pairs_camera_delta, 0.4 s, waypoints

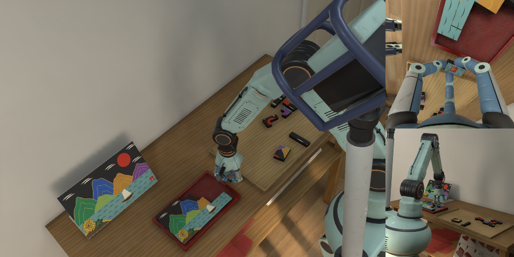R 138 176 1402, 14 67 73, -59 -54 61, 20, tips 0 -16 146, 17 9 146, -17 9 146. Base. Camera 1221, -13 -68 -73

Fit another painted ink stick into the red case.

position x=-24 y=+27 z=+1 rotation rx=-0.5 ry=-0.8 rz=-0.3 grip=-15 thumb thumb_x=+0 thumb_y=+2 thumb_z=-1 index index_x=-4 index_y=-2 index_z=-2 middle middle_x=+4 middle_y=-1 middle_z=-1 | base forward=+0 left=+0 turn_left=+0.0
